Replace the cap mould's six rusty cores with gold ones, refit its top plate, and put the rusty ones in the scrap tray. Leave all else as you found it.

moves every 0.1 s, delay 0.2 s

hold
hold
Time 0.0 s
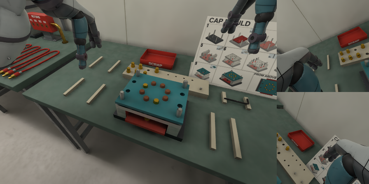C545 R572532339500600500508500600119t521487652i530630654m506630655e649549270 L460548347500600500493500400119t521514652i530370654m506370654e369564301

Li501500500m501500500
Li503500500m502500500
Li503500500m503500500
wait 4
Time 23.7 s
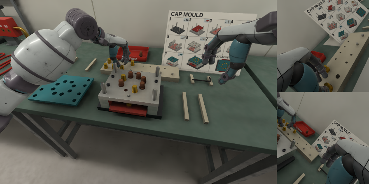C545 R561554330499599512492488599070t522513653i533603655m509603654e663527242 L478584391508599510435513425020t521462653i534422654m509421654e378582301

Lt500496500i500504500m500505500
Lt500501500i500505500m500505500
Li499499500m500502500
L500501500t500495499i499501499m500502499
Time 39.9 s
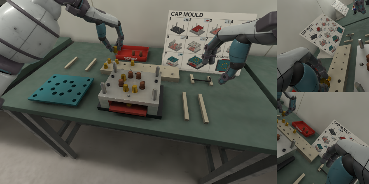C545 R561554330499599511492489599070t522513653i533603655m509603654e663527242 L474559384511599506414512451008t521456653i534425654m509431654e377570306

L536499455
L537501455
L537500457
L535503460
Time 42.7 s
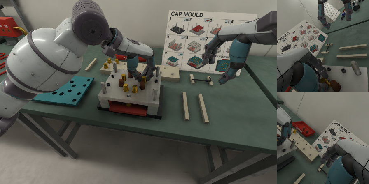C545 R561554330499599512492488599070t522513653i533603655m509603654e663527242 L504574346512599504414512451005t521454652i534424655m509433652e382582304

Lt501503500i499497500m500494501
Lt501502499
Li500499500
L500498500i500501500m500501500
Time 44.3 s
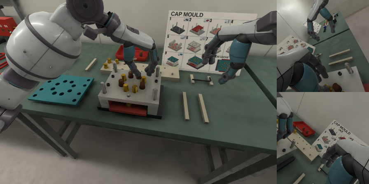C545 R561554330499599512492488599070t522513653i533603655m509603654e663527243 L504565343513599502402513485019t521462653i534421655m509423654e385578308

L500502493500516501500
L500504493500515500500
L500509494499510500500m500499500
L499512495
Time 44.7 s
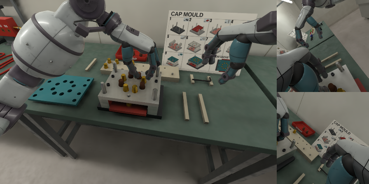C545 R561554330499599512492488599070t522513653i533603655m509603654e663527242 L503565339512599500401512507020t521462653i534421655m509423654e388579309

L499509497
L500504499
hold
hold
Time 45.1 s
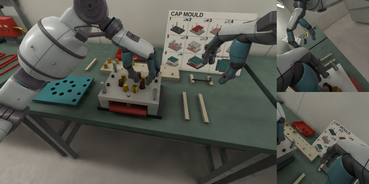C545 R561554330499599512492488599070t522513653i533603655m509603654e663527242 L503569337512599498403512519021t521462653i534421655m509422654e389582308

L500510502t500499500i500502500m500501500
L501518503t500495500i500505500m500504500e496507494
L501515502i500505500
L500505501t500501500i500506500m500504500
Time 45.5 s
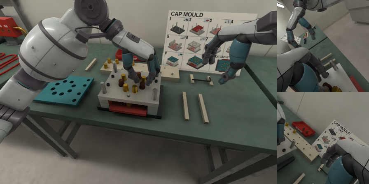C545 R561554330499599512492488599070t522513653i533603655m509603654e663527242 L503570337512599498403512519020t521462653i534422655m509422654e389582308

L500501500t500502500i500506500m500504500
Li500501500m500504500
Lm500504500
Lm500504500
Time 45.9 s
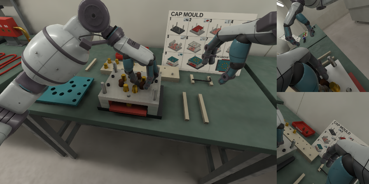C545 R561554330499599512492488599070t522513653i533603655m509603654e663527242 L504574338512599497403512519013t521461653i534428655m509427654e388584307

L500499500m500505500
L500497500t501496499i499503499m500500499
L500490499t501492498i499506498m500502498
L499482499t501490497i499506498m500502498
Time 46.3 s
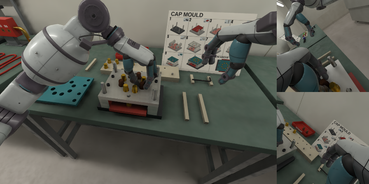C545 R561554330499599512492488599070t522513653i533603655m509603654e663527242 L504574338512599497403512519012t521462653i534427655m509432655e388584307

L499471502501498500500t501490498i499506498m500503499
L500465507500495500500t501490498i499507498m500503499
L500466520500493500500t501489498m500504499
L500474535500492500500t501487496i498508497m500504498
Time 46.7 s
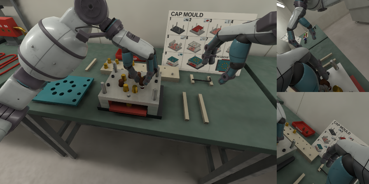C545 R561554330499599512492488599070t522513653i533603655m509603654e663527242 L503567338512599498402512518009t521459653i534428655m509432653e389580309

L500485549500491500500m500505498
L501495556500491500500
L502501559500490500500
L502504558501490500500e513489510
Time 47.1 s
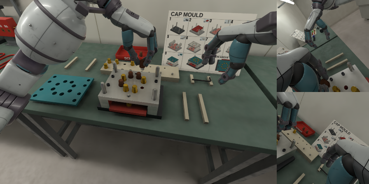C545 R561554330499599512492488599070t522513653i533603655m509603654e663527243 L504556351512599499401512507008t521459653i534428655m509433654e393572314

L501507558502490500500e512490509
L499510558502490500500e514492508
L500514557501490500500e516495508
L501517555501489500500e517495508
